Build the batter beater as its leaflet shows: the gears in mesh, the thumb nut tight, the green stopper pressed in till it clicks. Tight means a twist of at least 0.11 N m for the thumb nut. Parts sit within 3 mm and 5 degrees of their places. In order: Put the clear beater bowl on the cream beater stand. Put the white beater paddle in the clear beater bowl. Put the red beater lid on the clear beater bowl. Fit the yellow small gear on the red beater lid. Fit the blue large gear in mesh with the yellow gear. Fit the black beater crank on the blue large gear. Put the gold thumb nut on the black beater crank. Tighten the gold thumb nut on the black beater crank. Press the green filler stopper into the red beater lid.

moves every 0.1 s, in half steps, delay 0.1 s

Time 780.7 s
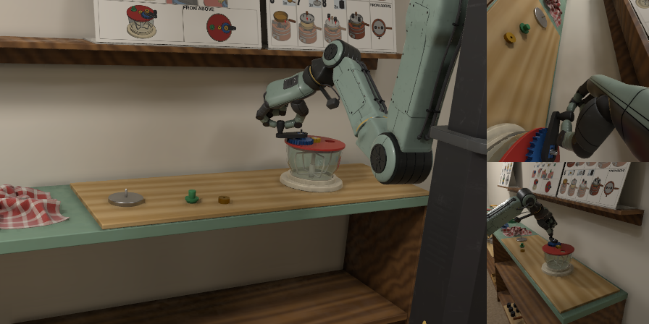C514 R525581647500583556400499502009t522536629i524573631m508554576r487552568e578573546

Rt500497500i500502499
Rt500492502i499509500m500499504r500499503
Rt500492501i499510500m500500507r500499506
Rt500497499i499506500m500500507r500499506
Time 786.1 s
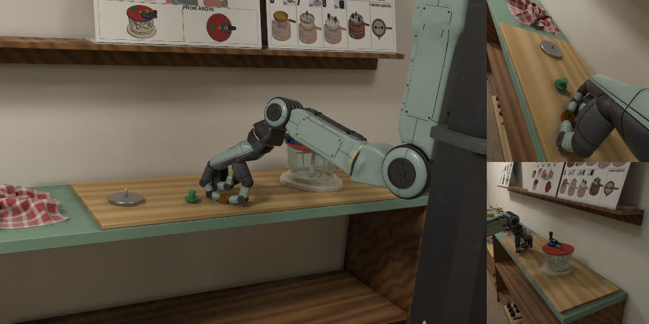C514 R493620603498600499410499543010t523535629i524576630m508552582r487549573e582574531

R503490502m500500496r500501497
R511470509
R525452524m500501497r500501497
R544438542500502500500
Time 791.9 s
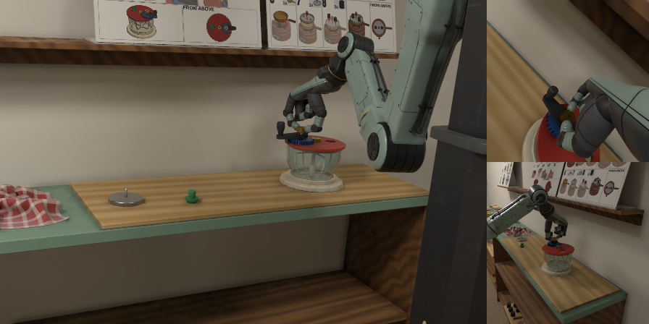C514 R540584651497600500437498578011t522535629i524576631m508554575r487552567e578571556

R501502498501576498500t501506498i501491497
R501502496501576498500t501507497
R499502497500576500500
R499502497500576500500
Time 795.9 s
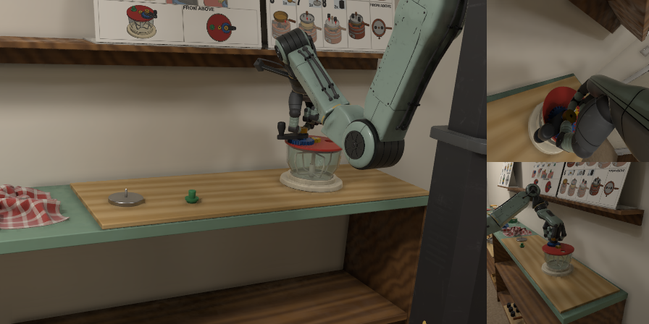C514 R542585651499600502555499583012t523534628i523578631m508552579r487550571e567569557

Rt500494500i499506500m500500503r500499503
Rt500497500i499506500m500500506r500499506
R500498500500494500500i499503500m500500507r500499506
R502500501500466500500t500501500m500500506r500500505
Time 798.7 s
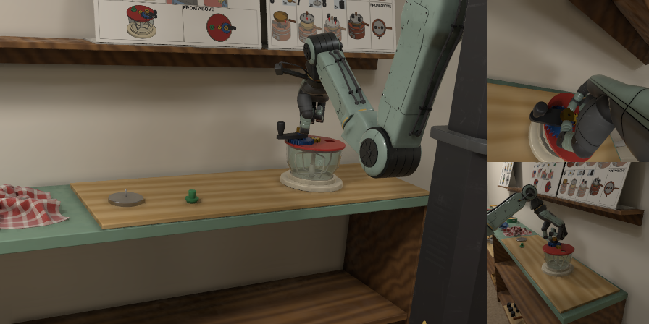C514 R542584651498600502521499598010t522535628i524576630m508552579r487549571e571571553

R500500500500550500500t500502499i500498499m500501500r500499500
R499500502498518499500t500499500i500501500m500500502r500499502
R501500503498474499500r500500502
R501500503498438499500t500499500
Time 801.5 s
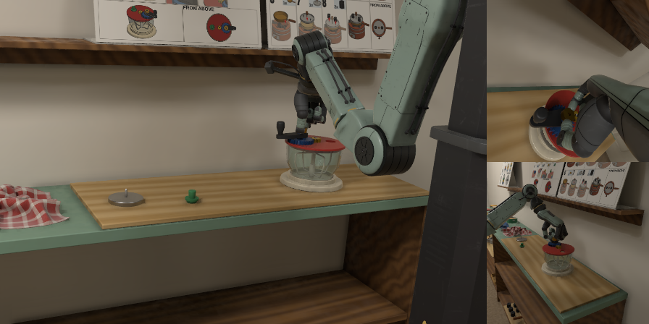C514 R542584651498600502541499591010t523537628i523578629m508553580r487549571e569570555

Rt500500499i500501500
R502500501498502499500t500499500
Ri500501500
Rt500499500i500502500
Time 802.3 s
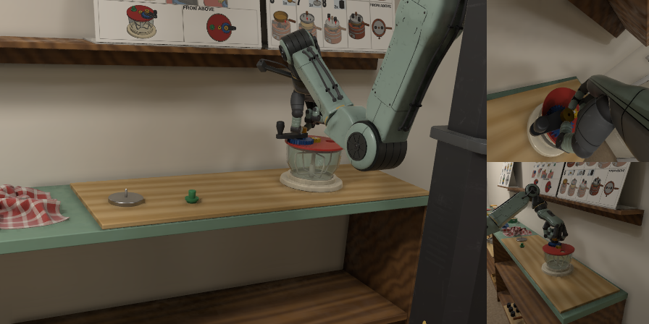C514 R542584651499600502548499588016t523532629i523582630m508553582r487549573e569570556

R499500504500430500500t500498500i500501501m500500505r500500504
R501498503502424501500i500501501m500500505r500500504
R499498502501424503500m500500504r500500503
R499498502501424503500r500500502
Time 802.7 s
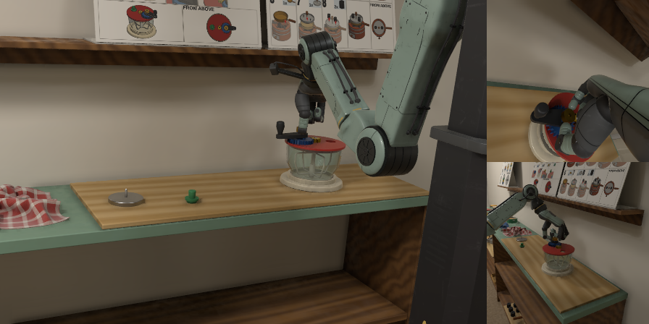C514 R542584652499600501506499600018t522530628i523582630m508552587r487549577e573571552

R499500502502424501500i500501500
R499500502502426501500r500500501
R499500502499426502500t500501500i500498500
R499500502499422502500t500505500i500495500
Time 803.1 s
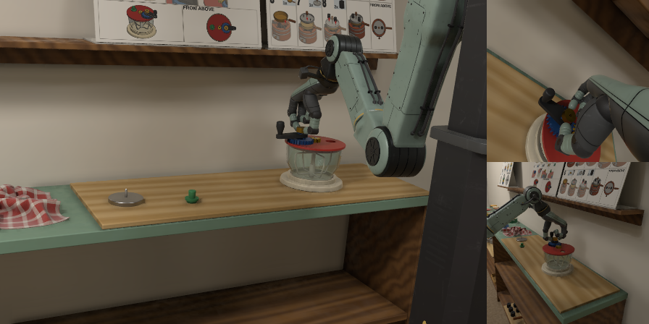C514 R541585652499600501445499584018t522530628i523583631m508552589r487549579e578571556

R498498503499418502500i500495500
R498498503499430502500i501495500
R499498502499464502500t500499500i500499499
R501500498499504502500t500499499i500498498m500500499r500500499
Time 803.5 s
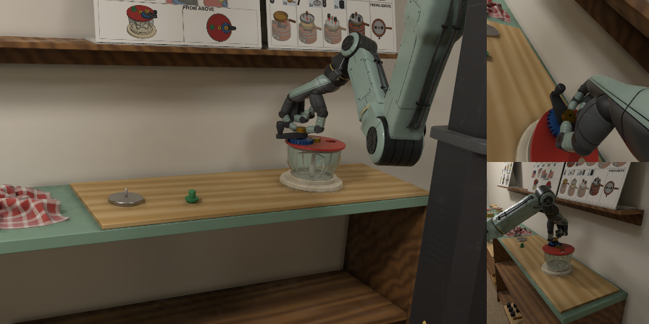C514 R540584652498600500411498545012t523534629i523578631m508552589r487549580e579568566

R502500497500544500500t500503498i501496498m500500496r500500496
R502500497500570500500t500505498i501493498
R502498497500578500500i501494498m500500496r500500496
R501498498500578500500t501506499i501493498m500500496r500500497
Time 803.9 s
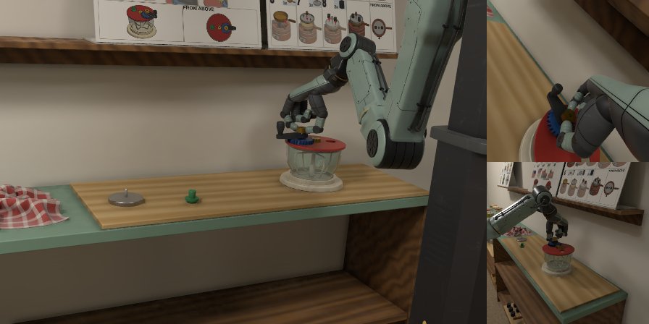C514 R540585652498600500427499568011t522534628i524577630m508552586r487549576e579570559

R501498498501576498500m500500496r500500497
R501498498501574498500t501507498i501493498m500500496r500500497
R500500500500574500500m500500496r500501497
R498500499500574500500m500500496r500501497
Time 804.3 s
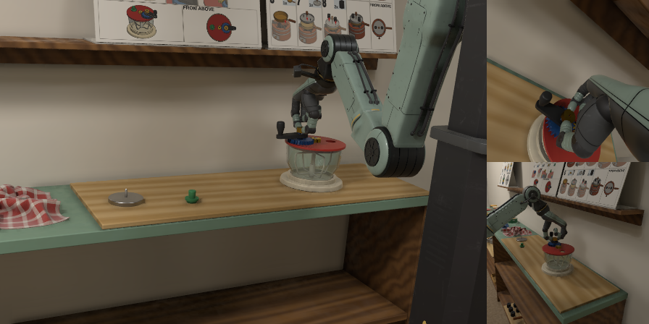C514 R541584652498600501483499598010t523535629i524576630m508553580r487549572e575572552

R498500499501576498500
R498502499501578498500m500501498r500501498
R498502499499570497500t500504498i501495498
R500502500498540499500t500501500i500499500m500500501r500500501
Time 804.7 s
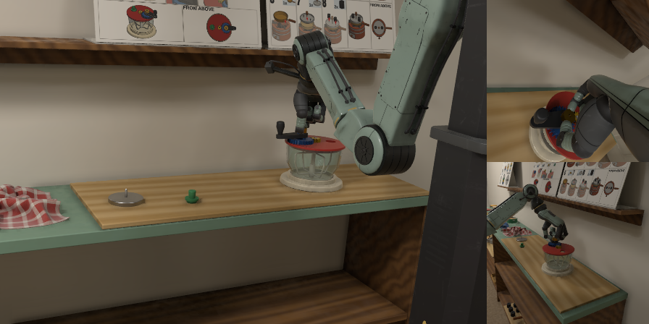C514 R542584652498600503539498592011t523535628i524576631m508553577r487550569e569570556

R500502500498504499500t500499500i500501500
R503502499498462499500
R503502499498434499500t500499500i500501500
R502498501500424500500t500498500
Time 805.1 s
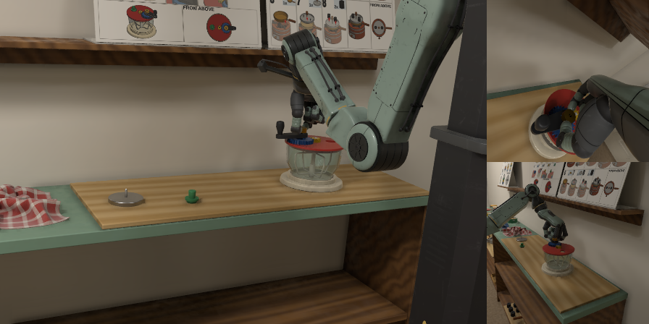C514 R542585652499600502532499595012t523534629i523578631m508553578r487550570e571571553

R501498503502422501500t500495501i499503500
R499498502502424501500t500495500i499506499m500499504r500499504
R499498502500424500500t500498500m500500507r500499506
R498498503499424502500i500502500m500500507r500499507
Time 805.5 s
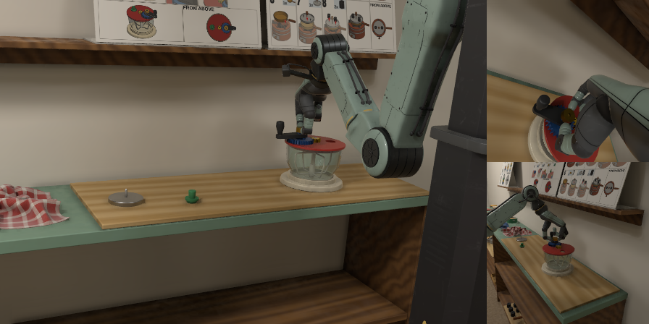C514 R541584652499600501475499597020t523529629i523583630m508552580r487549573e576572552

R499500504501426503500m500500508r500499506
R501500503501424503500t500504500i501496500
R499500502499420502500t500505500i501495500
R499500502500424500500i501495500
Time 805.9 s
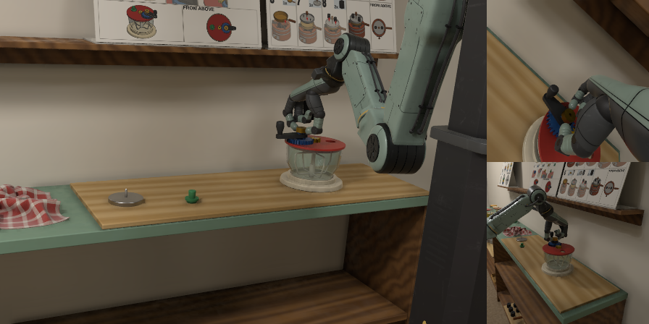C514 R540584652498600500427499568016t523531629i523582630m508552589r487548580e579569561

R499500502500450500500i500495500
R500498500499486502500t500501500i499500500
R501498498499528502500t500499500i500499500
R504500498500564500500t500500499i501497499m500500499r500501499
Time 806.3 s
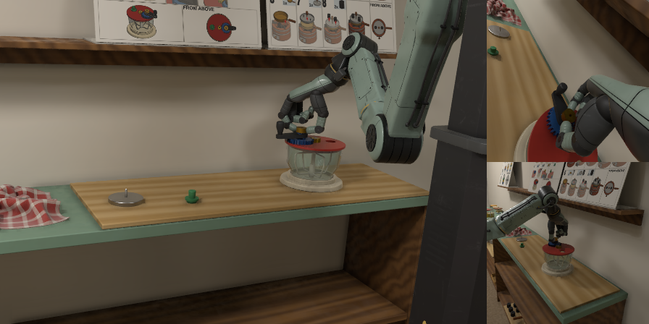C514 R540585652498600499412499547012t522534629i523579631m508552590r487548580e579568564

R502500497500578500500t500503498i501494498m500500496r500500497
R501500498502578501500t500505498i501492497r500500496
R501500498502576501500m500500496
R501500498501574498500t501507498i501493498m500500496r500500496
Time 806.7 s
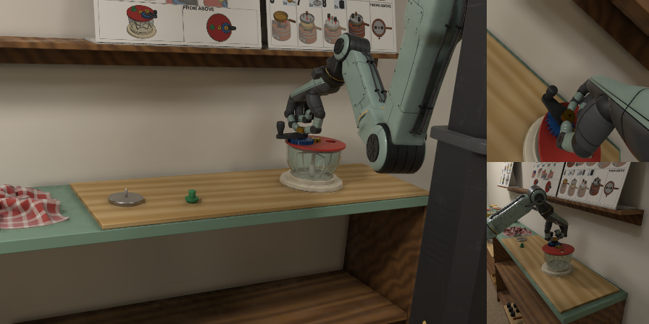C514 R541585652497600500451499587011t522534628i524576630m508552586r487548576e577571553

R501500498501574498500m500500496
R500500500501574498500m500500496r500500497
R500500500500574500500i501493497m500500496r500501497
R498500499500578500500
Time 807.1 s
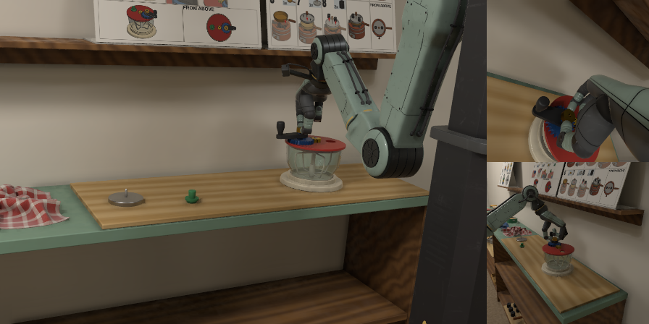C514 R542585652498600502506499600010t522535629i524576631m508552581r487548572e573571552

R498502499499578497500t501505498i501494498m500500497r500500498
R498500499499552497500t500502499i500497499m500501500r500499500
R499500502498520499500t500499500i500500501m500500502r500499502
Ri500501500r500500502
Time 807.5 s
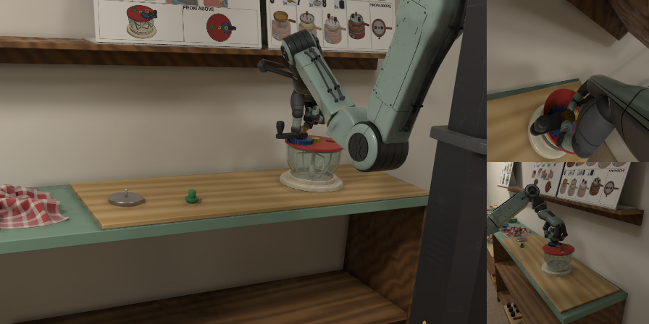C514 R542585652499600503549498587011t522535629i523576631m508553578r487548571e568570556

Rt500499500
Rt500499499i500501499
Rt500497500i500502500
Rt500494501i499506500m500500502r500500501
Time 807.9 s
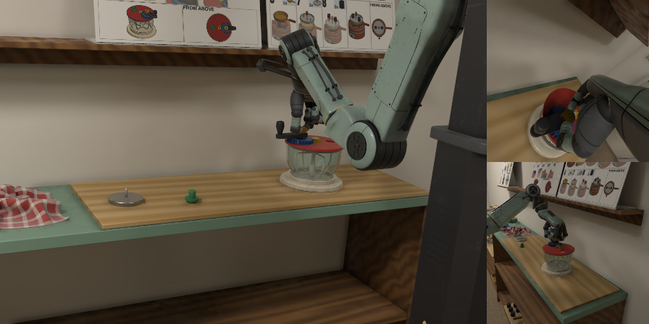C514 R542585652499600502549499587013t522533628i523578631m508552580r487549572e568569557

Rt500495500m500500505r500500504
Rt500499500m500500507r500500505
R498500499500474500500t500502500m500500506r500500505
R498500499500440500500
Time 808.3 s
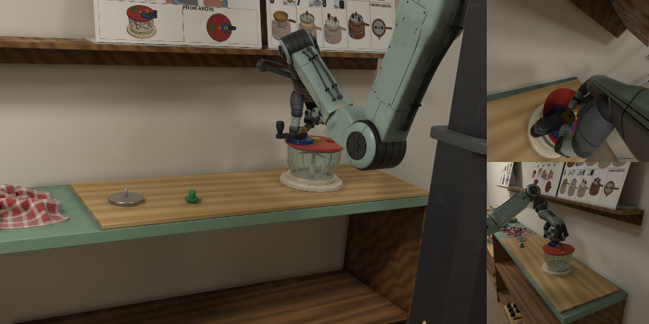C514 R542585652499600502549499587021t522528629i523583631m508552585r487548576e568569557

R501498498500426500500m500500502r500500502
R502498501500424500500
R501500503502424501500
R499500502502426501500
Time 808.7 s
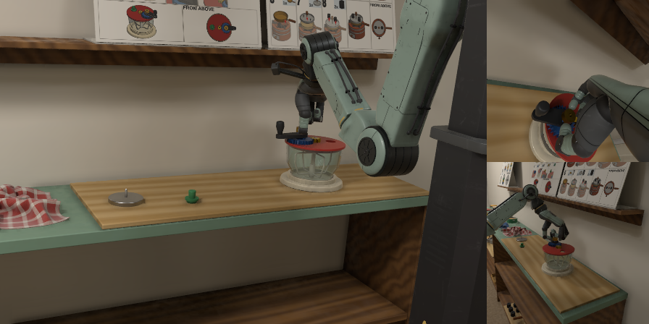C514 R541585652499600501494499600019t522530629i523583631m508552589r487548579e575572552

R499500502501426503500
R499500502499426502500
R500500500500424500500t500502500i500497500
R499498502499420502500t501505500i501495500
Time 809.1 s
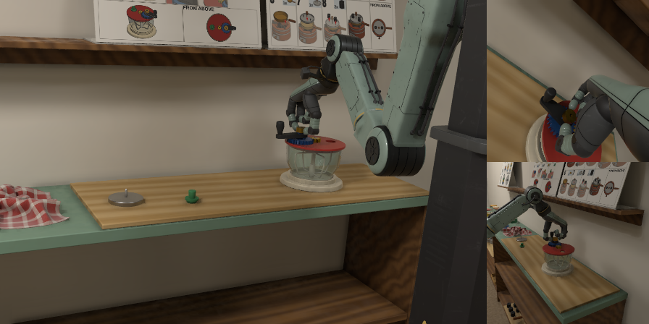C514 R540585652499600500442499581019t522530629i523583631m508552589r487548579e578571556

R499498502499420502500i501495500
R499500502501444503500i500495500
R500500500i500497500
R501500498499520502500t499498499i500498499
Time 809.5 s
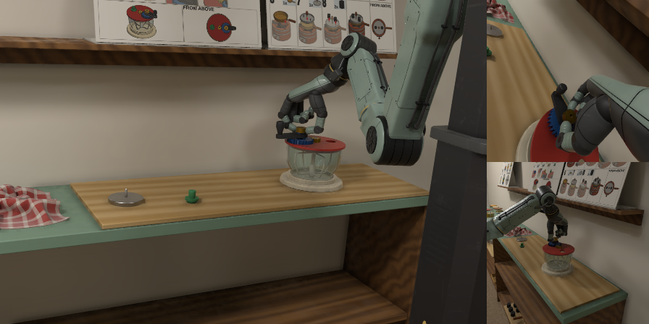C514 R540585651498600500412499547012t523534629i523578631m508552589r487548579e579568564

R501500498498558499500t500501498i501496498m500500498r500500498
R501500498500576500500t500505498i501494497m500500496r500500496
R504500498500578500500t501505498i501494497
R504500498501574498500t501507498i501492497m500500496r500500496
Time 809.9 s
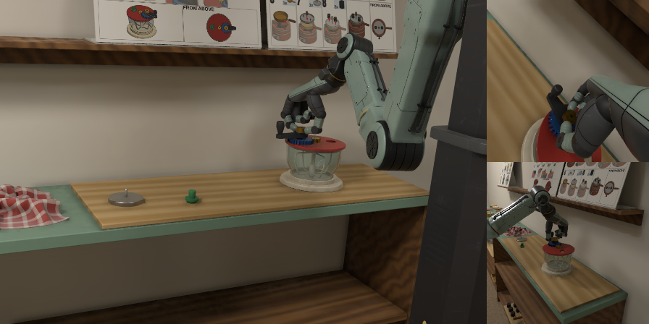C514 R540585652498600500432499574011t522534628i524576630m508552587r487548577e578570558

R503500499501574498500m500500496r500500497
R501500498503574499500t500506498m500500496r500500497
R501500498501574498500m500500496r500501497
R501500498500574500500m500500496r500501497
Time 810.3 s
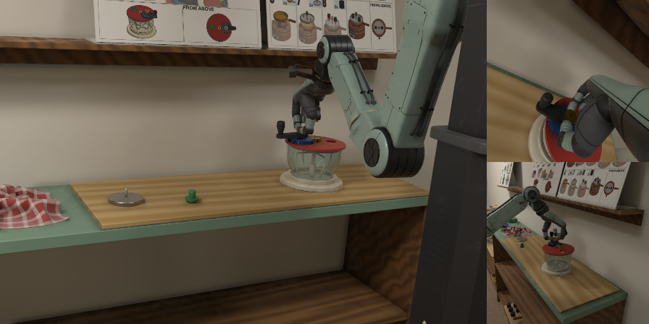C514 R541585652498600501490499599010t523535628i524576630m508552581r487549572e574572551

R503500499500576500500
R504500498500578500500t500505498m500501498r500501498
R501500498501558498500t500502499i501496499m500501500r500500499
R501500498499526497500t500499500i500500501m500500501r500500501
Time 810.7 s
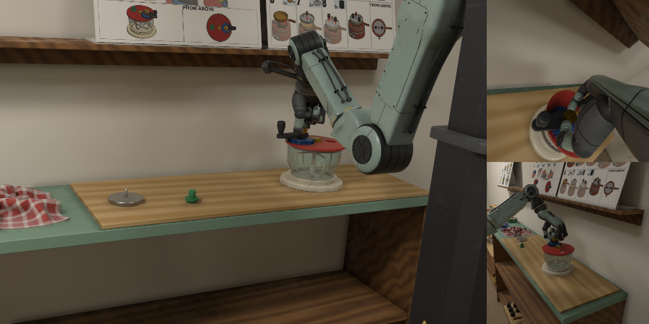C514 R542585652499600503545498589010t523535628i524576630m508553577r487550569e568570556

R501500498498486499500i500501500
R502500501498446499500t500499500
R502500501500424500500t500499500i500501499
R501498503501420503500t500498500i500501500
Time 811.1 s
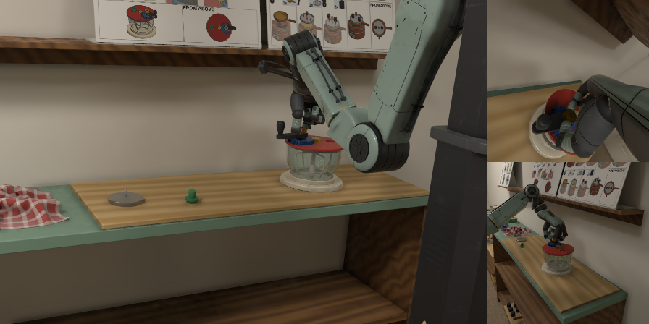C514 R542585652500600501527499596013t523533629i524578631m508553579r487550570e572571553

R501498503501422503500t499495501i499505500m500500502r500499501
R501498503502424501500t499495501i499505500m500499506r500499505
R498498503502424501500t499498500m500500507r500499507
R498496503501424503500t500501499i500501500m500500507r500500506
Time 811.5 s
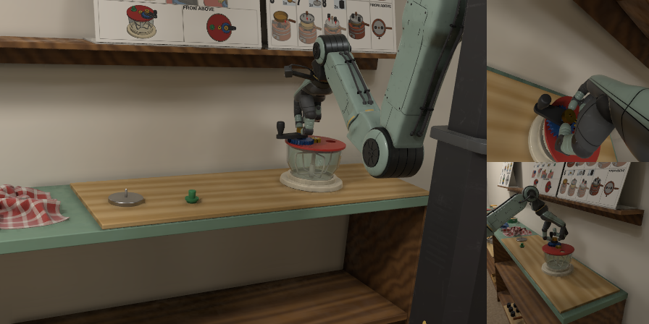C514 R541585652499600501470499595020t522528629i523583631m508552583r487549574e577572553

R499496502501424503500t500503499i500497500m500501505r500500504
R499498502501420503500t500505500i501495500
R499498502499418502500i501495500
R499498502499436502500t500503500i500495500r500500501
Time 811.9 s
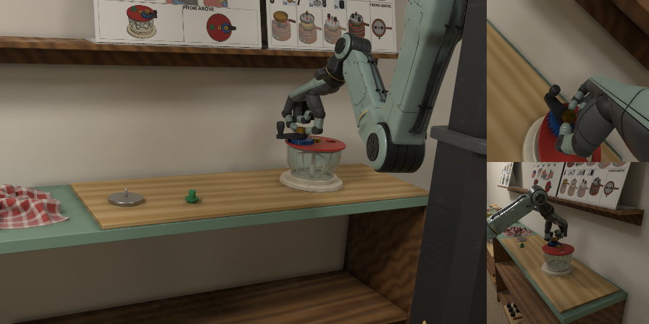C514 R540585651499600499422499563015t522532629i523579631m508553589r487548579e579569562

R499496502501470503500i500497500
R500496500502510501500t500499499i500499499
R500498500500550500500t501501498i501497498m500500498r500500497
R501498498500574500500t501505498i501494497m500500496
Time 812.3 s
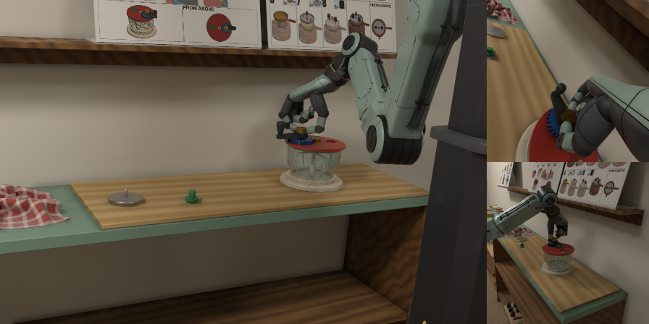C514 R540585651499600499416499554013t522533629i523577631m508553589r487548580e579569562

R503498499502578501500r500500496
R501498498502576501500t500506499i501493498m500500496r500500496
R501500498503574499500t500506498i501493498m500500496
R501500498501574498500t500507498m500500496r500500497
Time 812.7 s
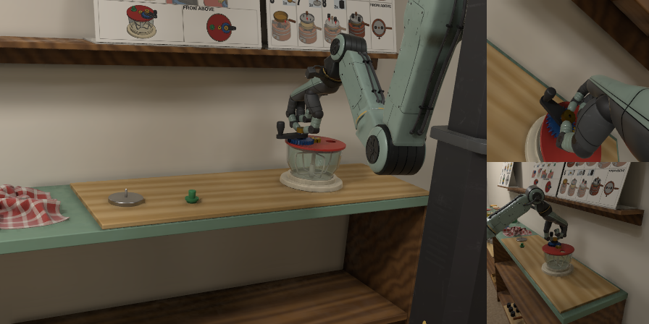C514 R541584652498600500460499592011t522534628i524576630m508553584r487549574e577572552

R501500498501574498500t501507498m500500496r500501497
R501502498501574498500i502492497m500500496r500501497
R501502498500574500500i501492497m500500497r500501497
R501502498500576500500m500501497r500501497
